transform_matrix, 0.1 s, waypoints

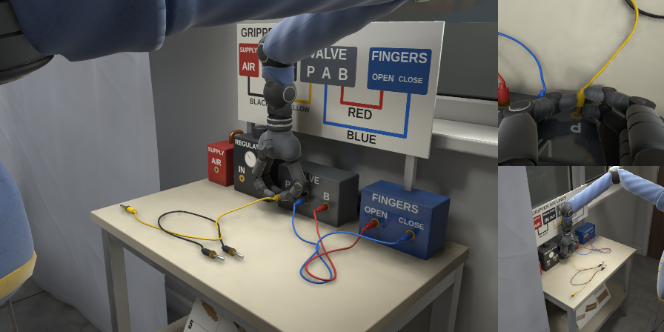R 796 -253 40, 2 0 -100, 25 97 1, 7, tips 0 -17 158, 15 14 160, -15 13 160. Camera -191 -627 447, 87 40 -29, 42 -91 -1
matrix: -0.968 0.251 0.024 0.796 0.251 0.968 0.004 -0.253 -0.022 0.009 -1.000 0.040; gripper: 0.007; thumb: 0.000 -0.017 0.158; index: 0.015 0.014 0.160; middle: -0.015 0.013 0.160

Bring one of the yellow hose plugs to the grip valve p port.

matrix: -0.967 0.251 0.033 0.800 0.251 0.968 0.003 -0.255 -0.031 0.011 -0.999 0.040; gripper: 0.000; thumb: 0.000 -0.004 0.152; index: 0.015 0.004 0.155; middle: -0.015 0.002 0.155
